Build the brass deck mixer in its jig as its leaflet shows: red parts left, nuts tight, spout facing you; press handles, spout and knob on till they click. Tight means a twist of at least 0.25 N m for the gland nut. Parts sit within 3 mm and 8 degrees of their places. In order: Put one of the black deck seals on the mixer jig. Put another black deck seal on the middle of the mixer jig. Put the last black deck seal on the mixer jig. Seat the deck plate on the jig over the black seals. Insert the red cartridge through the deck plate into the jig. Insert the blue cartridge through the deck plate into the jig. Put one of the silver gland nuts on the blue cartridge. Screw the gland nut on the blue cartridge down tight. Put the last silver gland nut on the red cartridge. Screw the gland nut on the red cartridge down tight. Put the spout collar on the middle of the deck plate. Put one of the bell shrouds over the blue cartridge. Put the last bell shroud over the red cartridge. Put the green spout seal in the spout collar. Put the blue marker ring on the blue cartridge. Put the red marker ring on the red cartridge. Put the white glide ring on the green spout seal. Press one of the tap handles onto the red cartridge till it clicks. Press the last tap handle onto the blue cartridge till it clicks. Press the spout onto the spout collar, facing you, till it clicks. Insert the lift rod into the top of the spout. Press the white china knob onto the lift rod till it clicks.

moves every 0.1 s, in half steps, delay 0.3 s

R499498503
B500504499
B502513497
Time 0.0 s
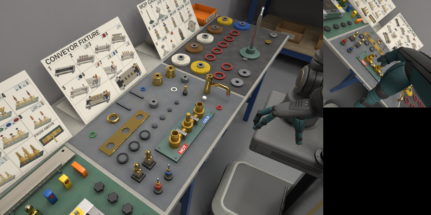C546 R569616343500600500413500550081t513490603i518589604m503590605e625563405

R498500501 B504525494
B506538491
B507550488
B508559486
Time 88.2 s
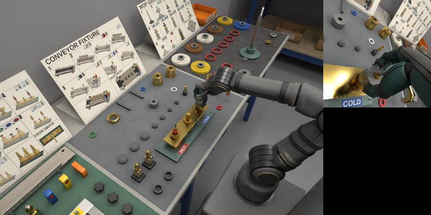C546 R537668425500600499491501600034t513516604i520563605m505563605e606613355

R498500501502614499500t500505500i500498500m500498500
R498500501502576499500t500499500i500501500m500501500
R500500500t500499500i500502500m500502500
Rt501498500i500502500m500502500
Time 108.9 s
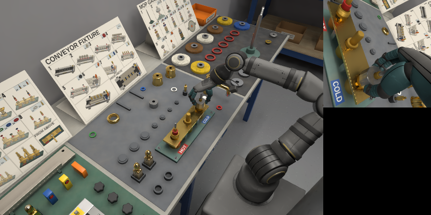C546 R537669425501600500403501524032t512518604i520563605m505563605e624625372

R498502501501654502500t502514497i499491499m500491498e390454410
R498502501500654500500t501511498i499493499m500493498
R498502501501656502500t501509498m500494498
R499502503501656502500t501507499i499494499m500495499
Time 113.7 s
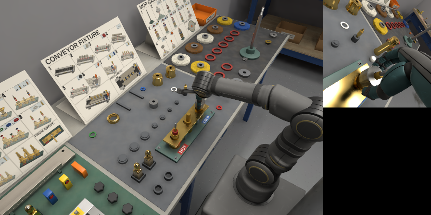C546 R537670425500600499511501599042t512512605i521567606m505567606e595611348

R500498504502346504500i499500500e606540594
R500500504501346502500
R500502504501346502500
R499504503500344500500e549564667
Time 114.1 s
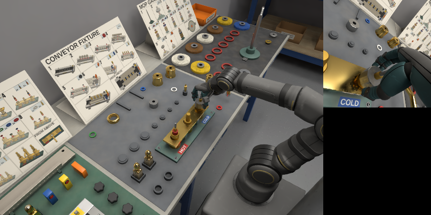C546 R537669424500600499434501575043t512512605i520567606m505567606e612616353

R499504503500344500500
R498506501500350500500t500503500i500497500m500497500
R496506502498384501500t500509500i500491500m500494500
R496504502498424501500t500505500i500495500
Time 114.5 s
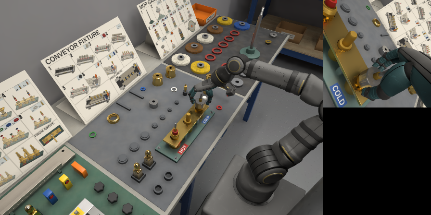C546 R537669425500600500400500502043t512512605i520567606m505567606e622625376

R498502501500462500500t500505500m500499500
Rt501513497i499493498m500494498
Rt502528491i499485496m500487495
Rt504538484i498480494m500481492
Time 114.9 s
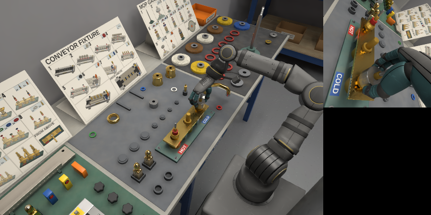C546 R537670425500600500412500452036t513515605i520563606m505563606e619632392

hold
Rt504537484i498479494m499480493
R497498499500508500500
R497498499500546500500m499481493
R498498501500586500500t502531489i497483496m500484495
R500500500500598500500t502524493i497488497m500489496
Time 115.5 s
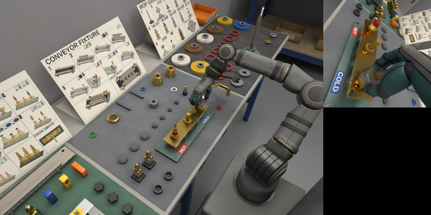C546 R537670425500600500413500450032t513518604i521562605m505562605e619632393

R500500500500588500500t502521494i498489498m500490497e511462406
R498500501498570501500
R498500501500562500500t502518496i499490498m500491497
R498500501500558500500t502519495i498489498m500490497
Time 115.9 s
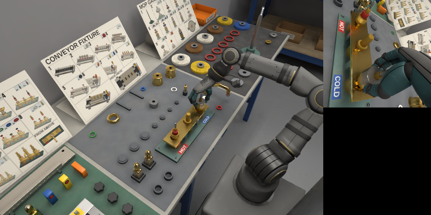C546 R537670425500600500401500487032t512517605i520562605m505562605e622626379

R500500500500558500500t503523494i498488497m500489497
R501500502500556500500t504525493m499488496
R501500502500556500500t504526492i498487497m499487496
R499500503500556500500t505528491i498485496m499486495
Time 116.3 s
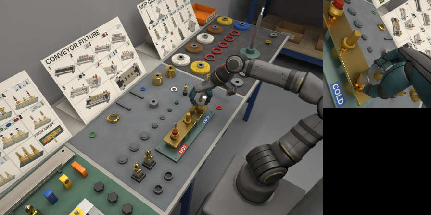C546 R537670425500600500402500521033t511516604i521561606m506562605e621622368

R499500503500558500500t505530490i498484496m500485495
R499500503500558500500t505533488i497482495m500483494
R501500502500558500500t506536485i497481494m499482493
R501500502500558500500
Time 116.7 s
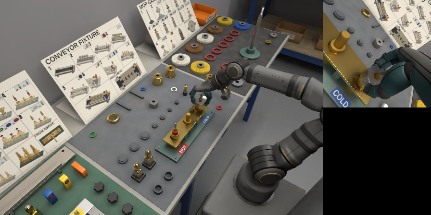C546 R537670425500600500413500550032t512517604i521561605m505562605e617618359

R501500502500556500500t507535487i497482495
R501498502500546500500t508533487i497483495m499483494
R501500502500536500500t509532488i497484495m499484494
R501500502500490500500t510530490i497485496m499484495
